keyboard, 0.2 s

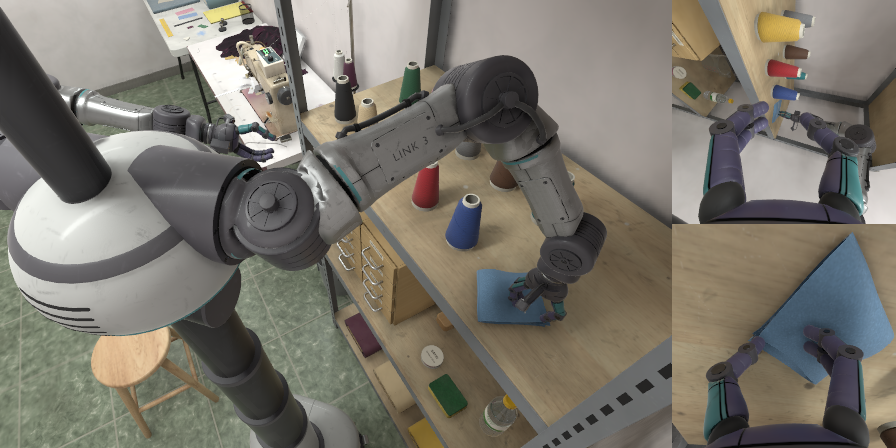R 265 590 301, 0 100 1, -68 0 74, 32, tips 0 -22 96, 8 21 97, -8 21 97. L -160 461 583, 95 31 -1, 31 -95 0, 25, tips 0 19 96, 8 -18 97, -8 -18 97. Camera 613, -6 77 64, 100 8 0

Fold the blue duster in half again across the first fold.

R> d1 f7 x1
